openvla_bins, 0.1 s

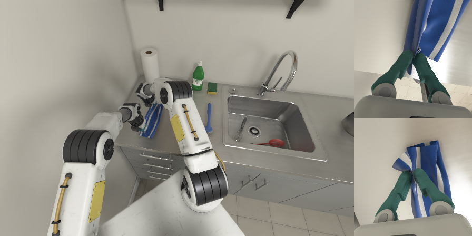R -152 -90 944, 7 23 97, 99 13 -10, 2. L -195 57 830, 2 46 89, 97 19 -12, 2. Camera 1659, 0 -62 -79

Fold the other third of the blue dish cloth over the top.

132 130 131 128 128 128 16 133 131 130 128 128 128 0
